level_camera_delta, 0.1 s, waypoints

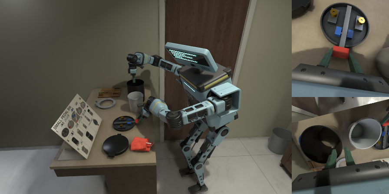R -137 637 1423, 0 100 1, 4 1 -100, 24. L -96 855 1117, -58 81 -4, -7 0 100, 49. Base. Camera 1773, -2 50 87, 100 5 0

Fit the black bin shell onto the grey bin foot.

R505529494499502499500 L500499501500500499490 B500500500
